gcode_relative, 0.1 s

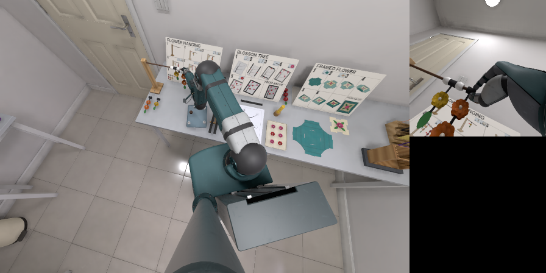R 717 128 252, 97 18 -16, 16 1 99, 4, tips 16 33 124, 16 59 126, 7 45 62. Base. Camera -6 160 915, 35 -8 -93, -22 -97 0

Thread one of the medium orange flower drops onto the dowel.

G91 G1 X2.0 Y3.5 Z-0.8 A0.1 B0.1 C0.2 S0.0
